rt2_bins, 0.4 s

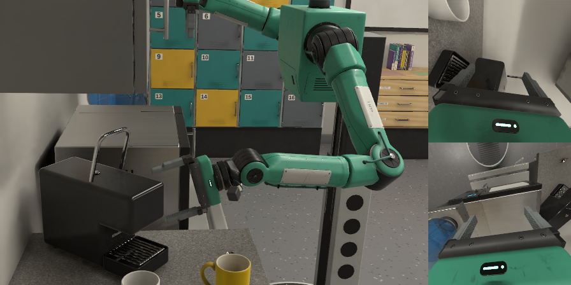R 494 80 534, 0 0 -100, 0 100 0, 110. L 585 659 228, 96 12 -27, 28 -6 96, 110. Camera 608 1751 712, -12 -94 -31, -99 11 4

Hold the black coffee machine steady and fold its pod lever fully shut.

0 128 128 128 128 128 128 0 130 129 118 124 116 111 0
